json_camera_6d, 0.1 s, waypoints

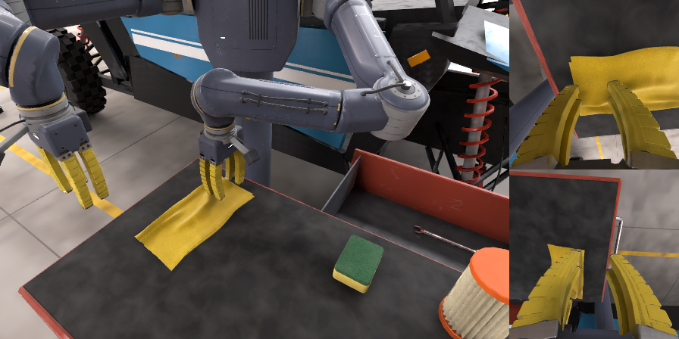R -305 38 562, 2 79 62, -80 -36 48, 46. L -70 40 758, 1 78 62, -61 50 -62, 46. Camera 1429, -1 -78 -62
{"right": {"position": [-0.305, 0.038, 0.562], "rotation": [-0.605, 0.499, -0.620, -0.796, -0.364, 0.484], "gripper": 0.046}, "left": {"position": [-0.070, 0.040, 0.758], "rotation": [0.795, 0.372, -0.479, -0.607, 0.501, -0.618], "gripper": 0.046}}

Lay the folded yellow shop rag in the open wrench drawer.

{"right": {"position": [-0.305, 0.038, 0.562], "rotation": [-0.606, 0.497, -0.621, -0.796, -0.370, 0.480], "gripper": 0.044}, "left": {"position": [-0.071, 0.041, 0.760], "rotation": [0.793, 0.372, -0.482, -0.609, 0.495, -0.621], "gripper": 0.045}}
